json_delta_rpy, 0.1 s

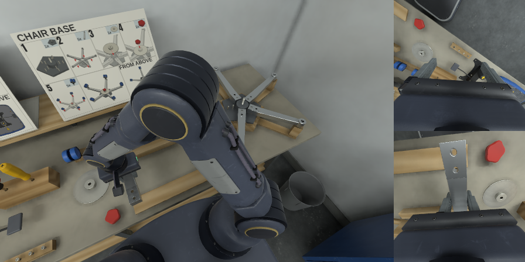R 347 90 891, 7 0 -100, -1 100 0, 33. L 228 425 1083, 0 0 -100, -48 88 0, 110. Base. Camera 36 -29 1507, 51 -25 -82, -43 -90 0

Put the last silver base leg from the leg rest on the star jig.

{"right": {"position": {"x": 3.2, "y": -6.2, "z": 8.4}, "grip": 0.00}}
